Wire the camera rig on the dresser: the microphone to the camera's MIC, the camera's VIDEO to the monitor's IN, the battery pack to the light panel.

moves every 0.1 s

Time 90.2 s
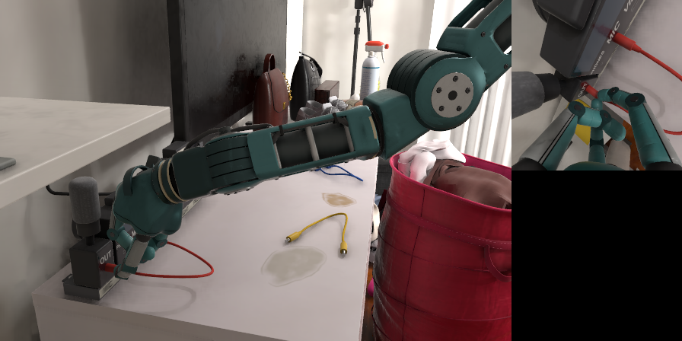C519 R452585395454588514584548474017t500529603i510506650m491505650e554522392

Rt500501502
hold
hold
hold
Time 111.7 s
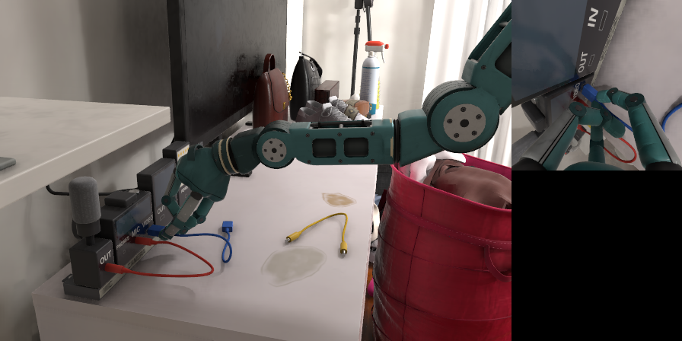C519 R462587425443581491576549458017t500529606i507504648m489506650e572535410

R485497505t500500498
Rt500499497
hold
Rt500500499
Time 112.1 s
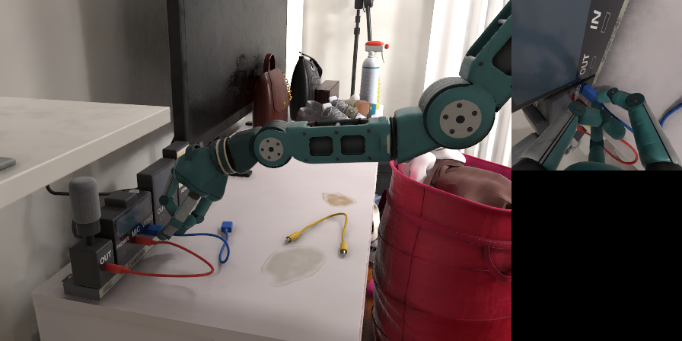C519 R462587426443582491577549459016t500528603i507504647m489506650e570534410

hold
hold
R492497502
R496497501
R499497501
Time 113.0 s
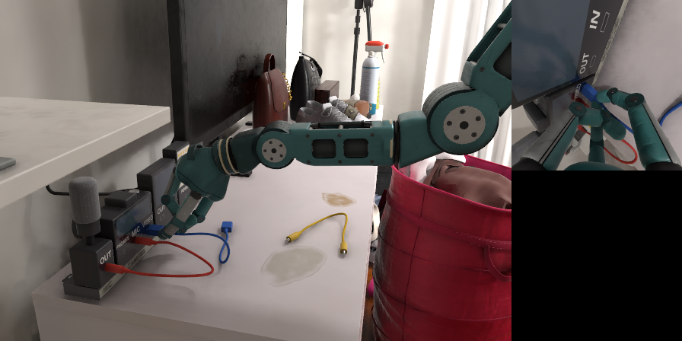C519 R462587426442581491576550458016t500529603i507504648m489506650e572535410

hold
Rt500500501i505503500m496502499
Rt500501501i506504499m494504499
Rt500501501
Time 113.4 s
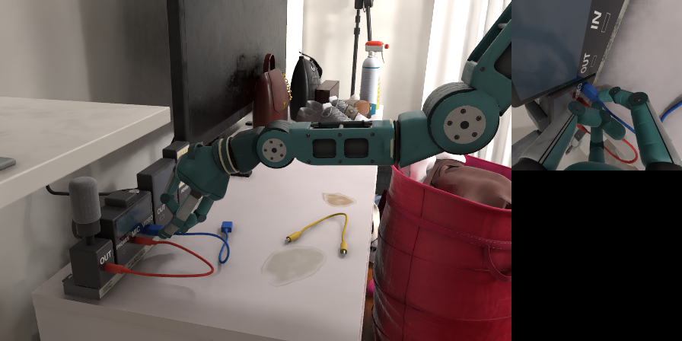C519 R462586426442581491576550458022t500528603i511507647m486508649e572535410

Rt500501502i506504499m493504500
Ri508505503m497502502
Ri505503504
Rt500499498i500500503m501500502
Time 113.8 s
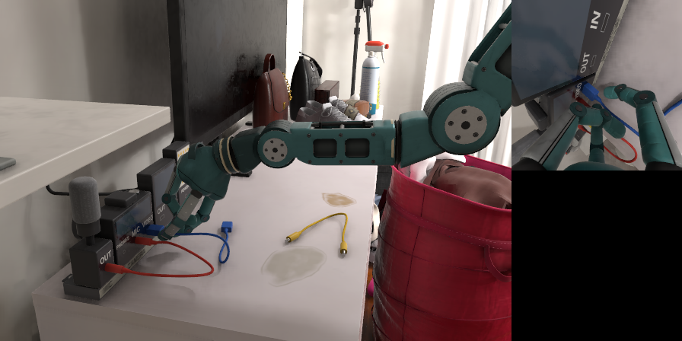C519 R462586426442581492576550458031t500529605i519511650m482511651e573535410

Ri498499502
Ri499499502m501499501
hold
hold
R502493501
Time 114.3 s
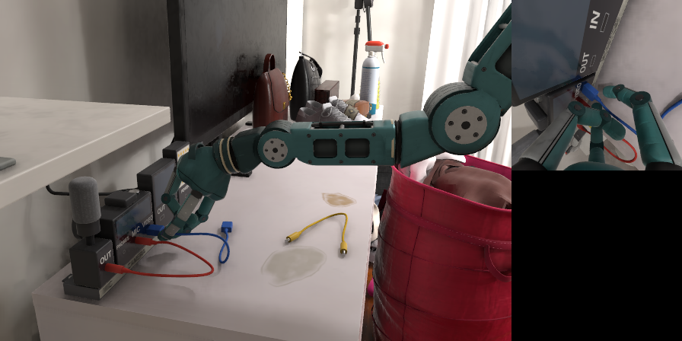C519 R462586426442581491576550458029t500528603i517510652m483510652e573535410

R505486503t500501501
R508483504501502500500t500501502
R509482504503505499500t500501502
R510482502505509499500t500501502
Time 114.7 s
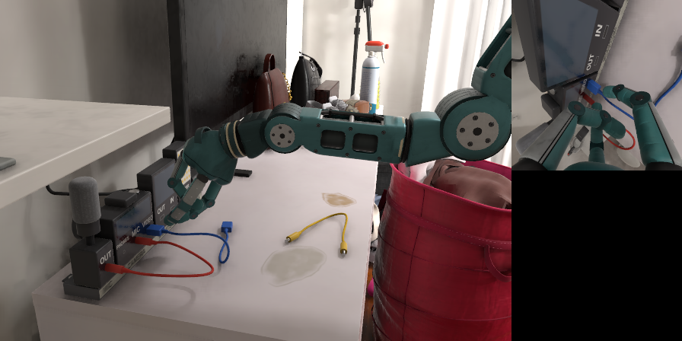C519 R466579427442581497574551456029t500529605i517510652m483510652e576537409

R511483502506513499500t500500502
R513485504507518499500
R515485507508523498500
R517485510508529496500
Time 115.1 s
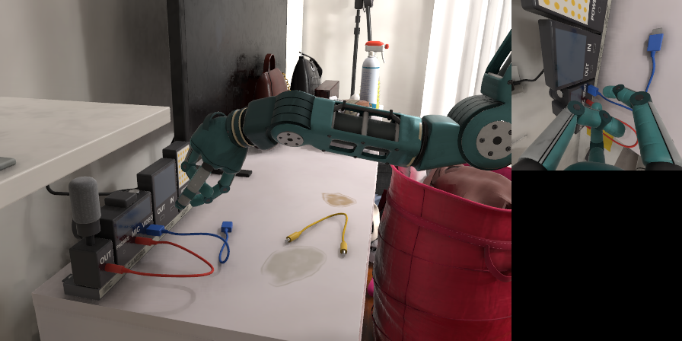C519 R472573430446582521561555442029t500529607i517510652m483510652e580539404

R519485513508535494500
R519486514508538493500
R519488515506539493500
R516491516504539493500
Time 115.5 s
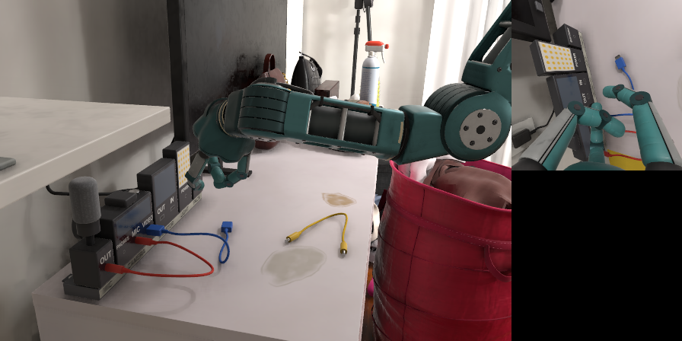C519 R481567437473582551528557423029t500529607i517510652m483510652e569534399

R514494516502537494500
R511496515501532495500
R509497513500526496500
R505497508500516497500
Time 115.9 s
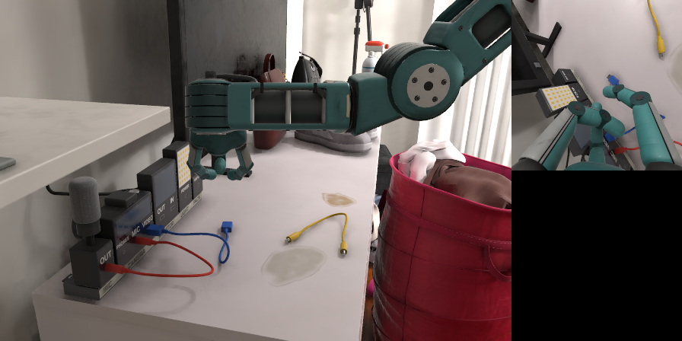C519 R486565443501582558497557418029t500529607i517510652m483510652e551520398

hold
hold
R501500499
hold
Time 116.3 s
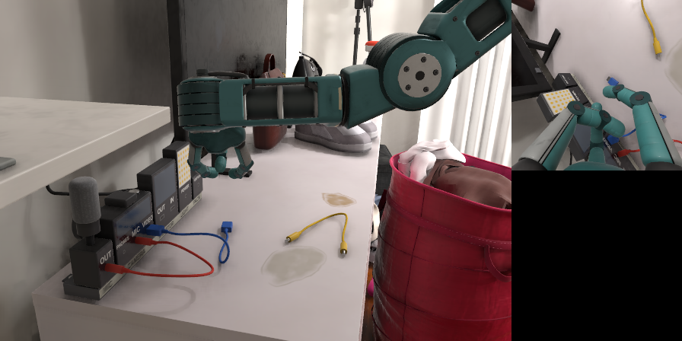C519 R486565443503582557496557418029t500529607i517510652m483510652e549517399

R500505500e501505500
R500512500e500512500
R500520500e500519500
R500526500e499521500
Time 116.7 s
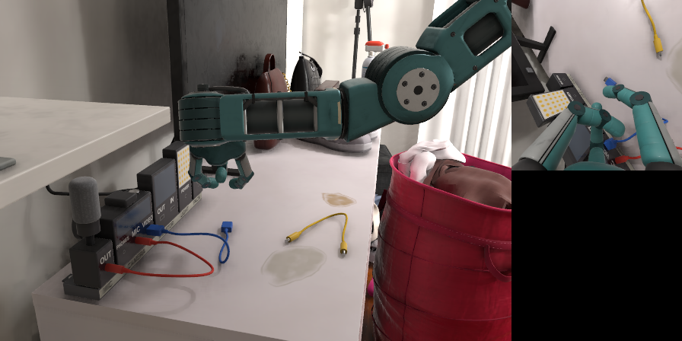C519 R486571443503582557496557418029t500529607i517510652m483510652e549522399

R500527500e499521500
R500524500e499521500
R500521500e500521500
R500520500e500521500
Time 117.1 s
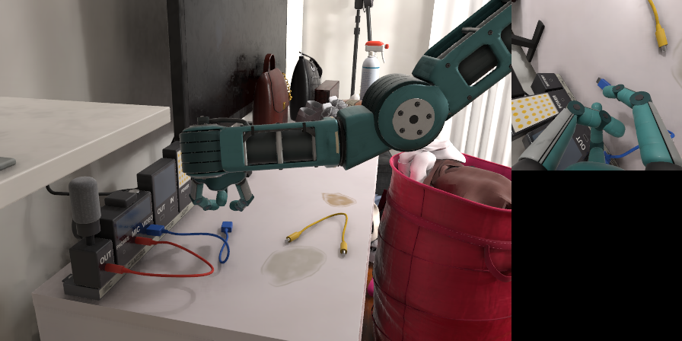C519 R486582443503582557496557418029t500529607i517510652m483510652e548531399

R500519500e500521500
R500517500e501522500
R500510500e501519500
hold
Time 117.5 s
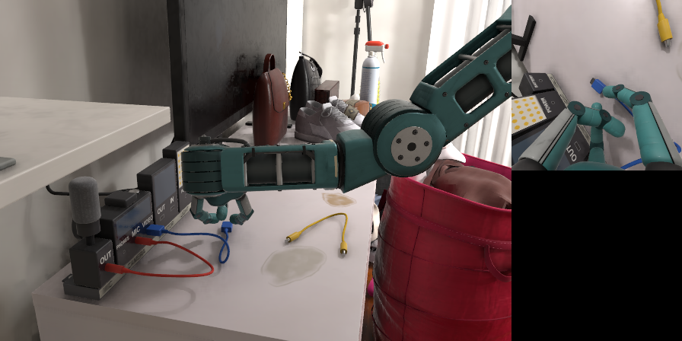C519 R486587443503582557496557418029t500529607i517510652m483510652e549539399

R500500500
hold
hold
hold
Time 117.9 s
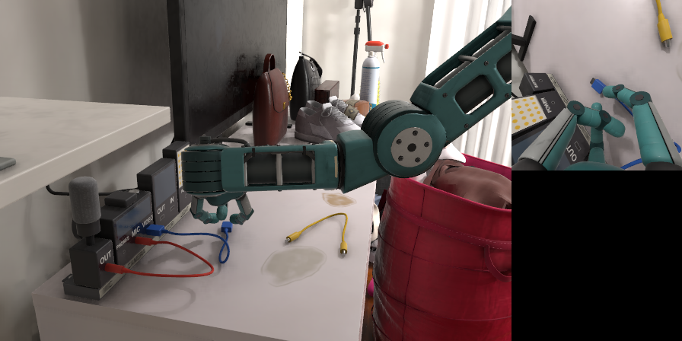C519 R486587443503582557496557418029t500529607i517510652m483510652e549540399

R501510501
R502518502
R502519504
R500514505
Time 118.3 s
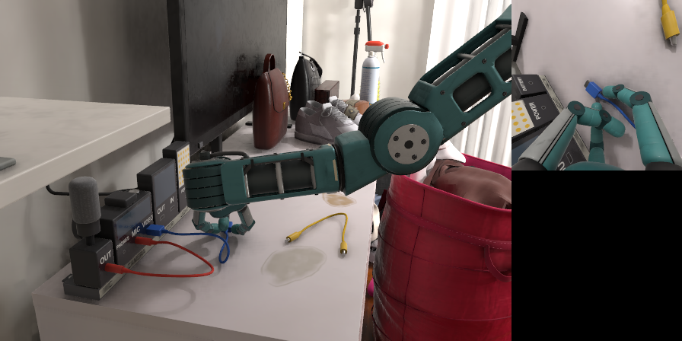C519 R487594445503582557496558418029t500529607i517510652m483510652e548539399

R500509503
R500506501
R500506500
Ri502501502m498501502
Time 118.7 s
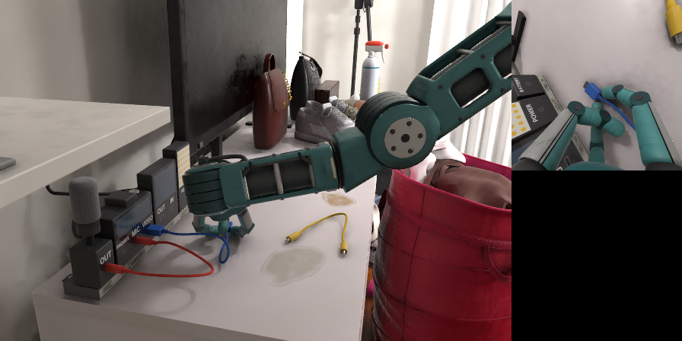C519 R486595445503582558495558418027t500529607i516509651m484509651e546537399

Ri504502503m497502503
Ri505503503m496503503
Ri494496501m506496501
Ri487492493m513492493
hold
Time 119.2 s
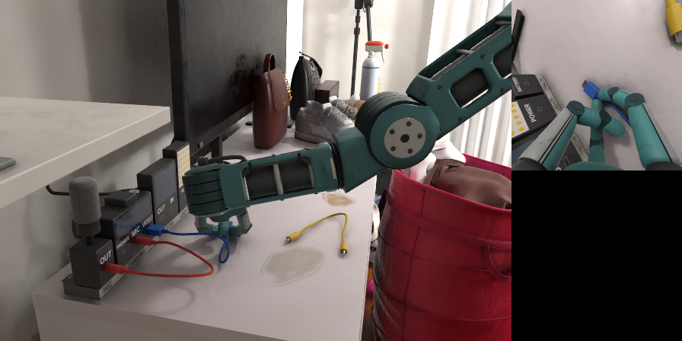C519 R486596445503582557496557418016t500529607i509505650m491505650e546537399

Ri495497496m505497496
Ri498499499m502499499
Rm501499500
Ri499499500m501499500
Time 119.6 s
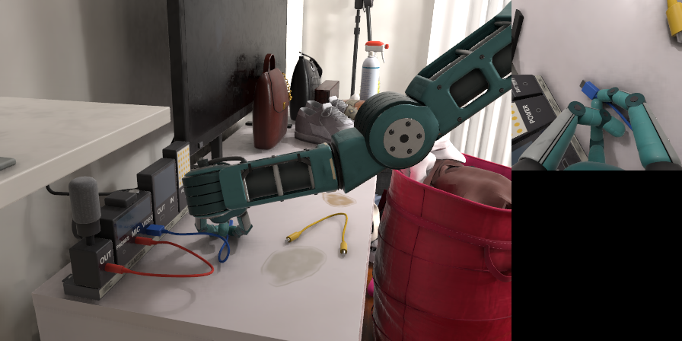C519 R486596445503582557496557418016t500529607i509505649m491505650e546537399

Ri498498499
hold
Rt500499497i496498498m503498499
Ri494497497m505497497
Ri492496495m507496496
Rt500500499i491495494
R501500501i491495494
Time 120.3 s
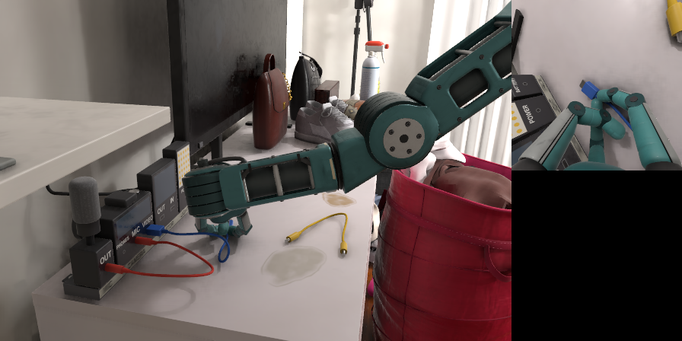C519 R486596445503582557496557418015t500528604i508505649m492505649e546537399

R500496501t500501501i490494494m506497497
R500490500
R500483496
R500479494
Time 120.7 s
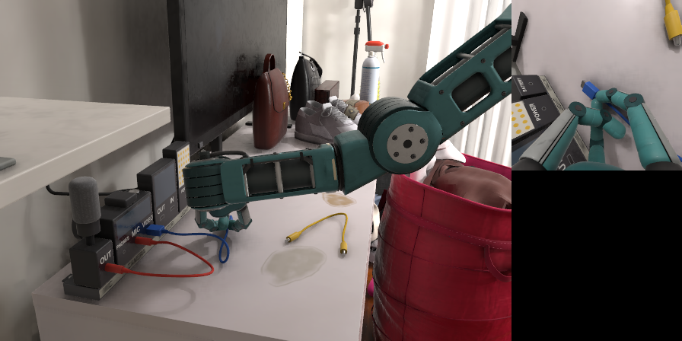C519 R487592445503582557496557418014t500529605i506504648m491505650e548539399

R500482494
R500488496
hold
hold
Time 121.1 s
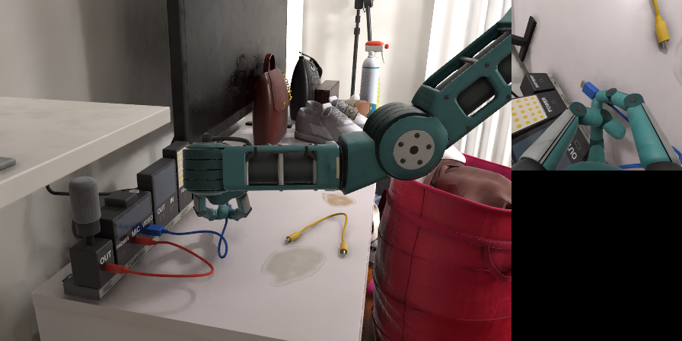C519 R487587443503582557496557418014t500529605i506504648m492505650e549540398

hold
R500498500502496510500
R501495501504491520500
R503494501508485524500
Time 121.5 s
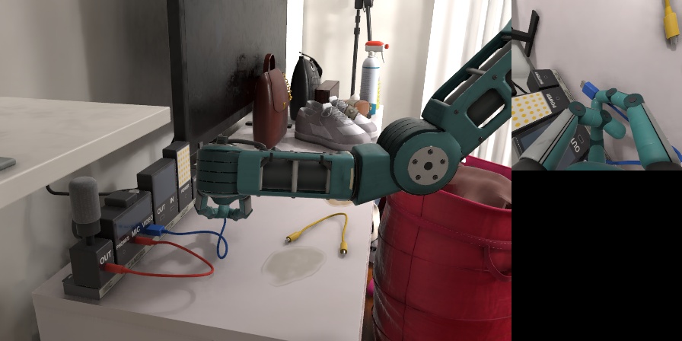C519 R486586443488580559493559419014t500529605i506504648m492505650e557548398

R502491501512479525500
R501492502514475522500
R500492503516472518500
R498493503518471516500
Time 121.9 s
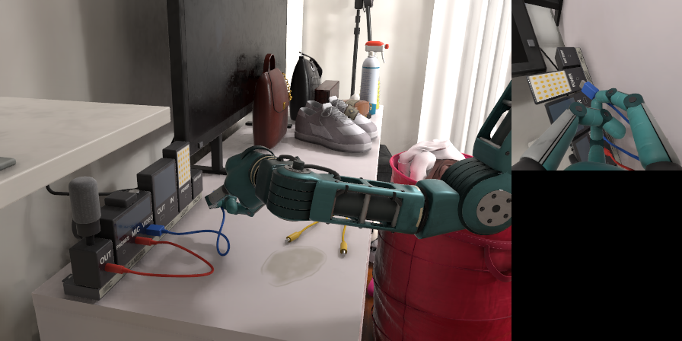C519 R485581444446558560499571430014t500529605i506504648m492505650e582562400

R498494502519470514500
R498495502517470510500
R498497502513470505500
R496499503508472499500
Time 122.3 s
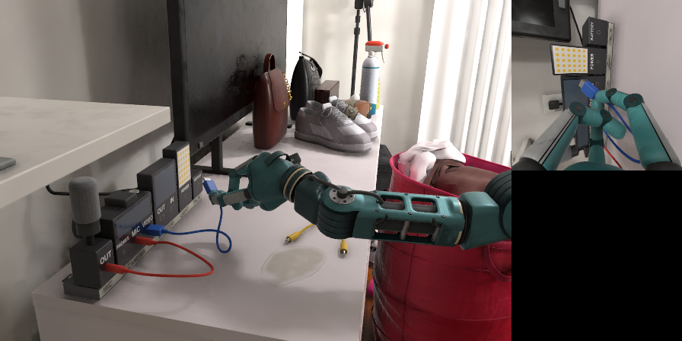C519 R483578444416536541513586451014t500529605i506504648m492505650e599566403

R496501503504475493500
R496502504500479487500
R496502503498481483500
R494501502497483480500
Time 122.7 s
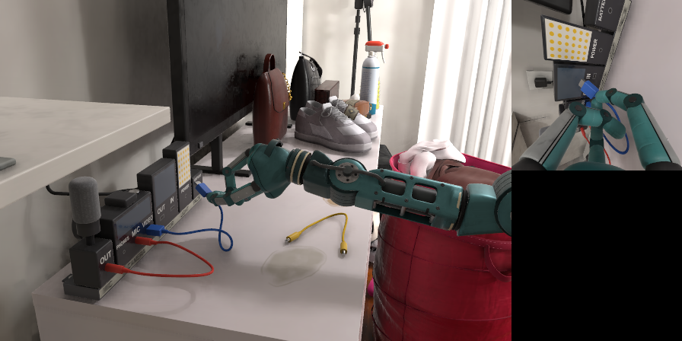C519 R481579445414549514541582461014t500529605i506504648m492505650e599566406

R494504503496486477500
R495509504493490473500
R494511503492493472500
R492510504494497479500
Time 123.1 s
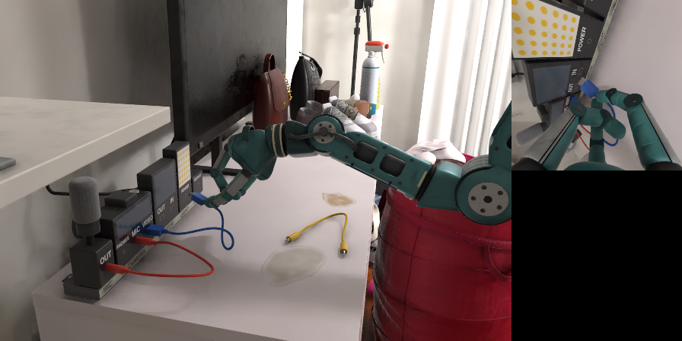C519 R479583446436577496573558464013t500529605i506504649m493504649e587563413

R489507503
R489505501
R490504502
R494502502
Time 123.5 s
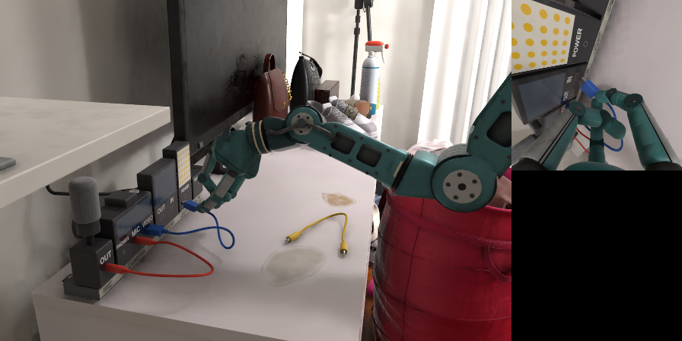C519 R475585447443582494577551463013t500529605i506504649m493504649e580560416

hold
R500500500500500500500
hold
R500500499500499499500
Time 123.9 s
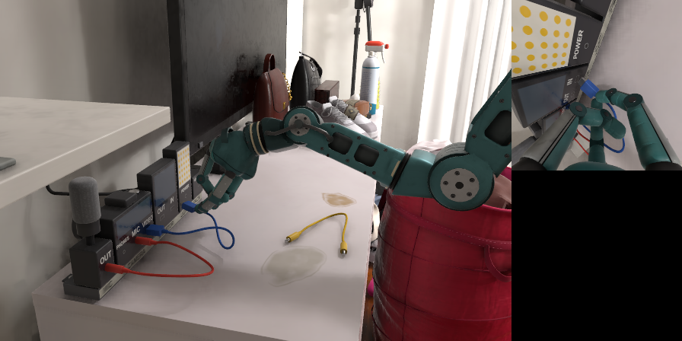C519 R474586447443582494578551463013t500529605i506504649m493504649e580560416

R498499499502495495500
R496499500504490489500
R495499500505488486500
R495499499505488487500
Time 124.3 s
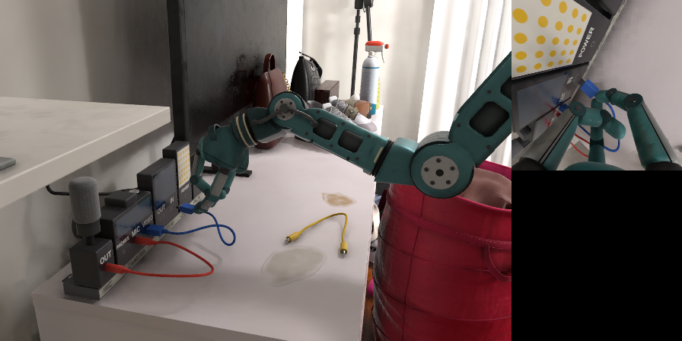C519 R473586447457590492589540477013t500529605i506504649m493504649e573556420

R496499499503491492500
R497500500501496496500
R499500501
hold
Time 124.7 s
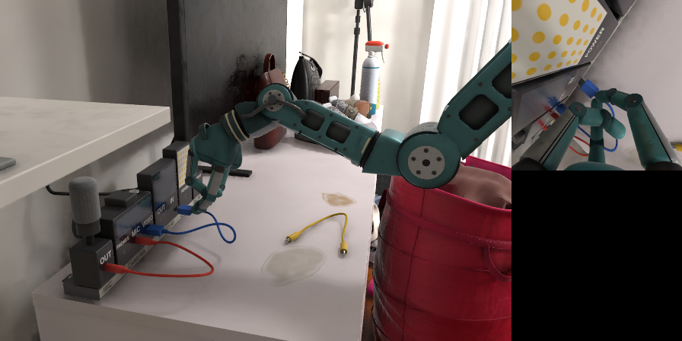C519 R472586447463592491592535483013t500529605i506504649m493504649e568553422

hold
R499500501
R498500502500499500500
R496500502
R495500502
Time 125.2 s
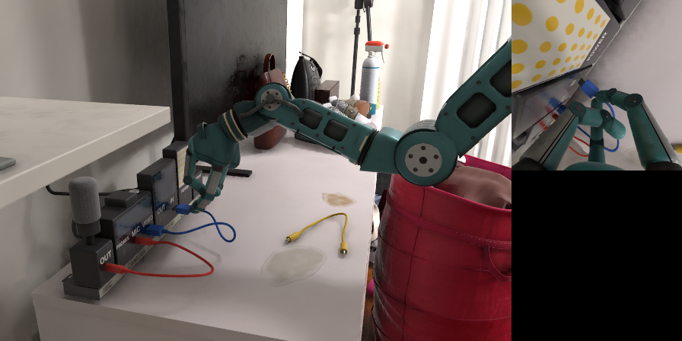C519 R471586448463592491592535484013t500529605i506504649m493504649e567552422

R495500501
R495500501
R495499501
hold
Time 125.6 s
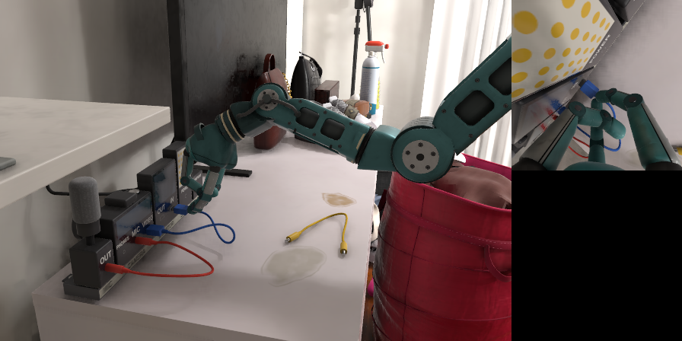C519 R470586448464593490592535484013t500529605i506504649m493504649e566551423

Rt500500501
R497499501t500499498
hold
R497498502
R496497502500501501500
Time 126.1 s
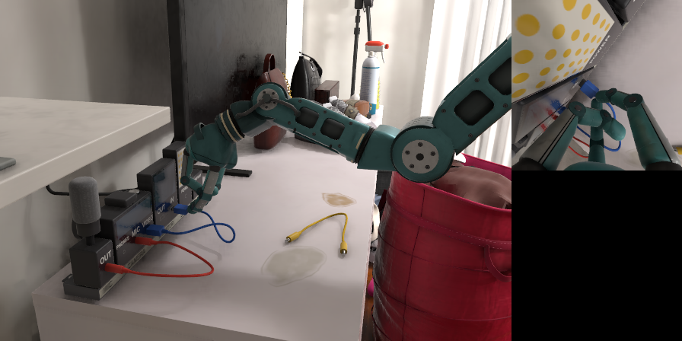C519 R470586448464593490592534484013t500528603i506504649m493504649e566551423

R495497502501504506500
R495498502503506511500
R495500501503507514500
R494499501503507514500
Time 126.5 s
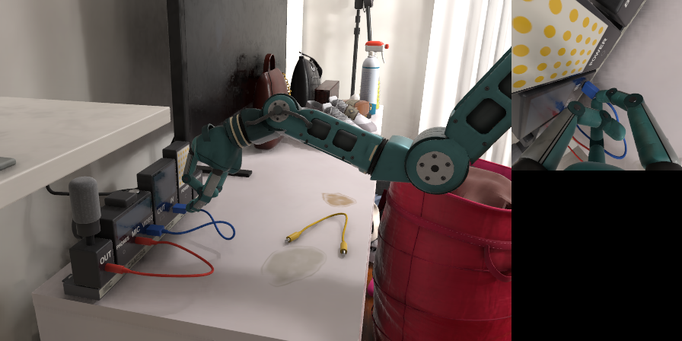C519 R470586449451587496585547477013t500528603i507504649m493504649e571554420

R491499501502505509500
R489499502
R486498503
R484498504t500500499
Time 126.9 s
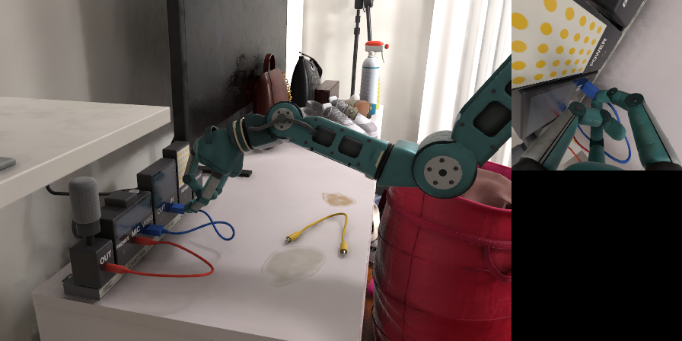C519 R469586448448585498583550475013t500528603i507504648m493504649e572556419

hold
R484498505
Rt500500501
hold
hold
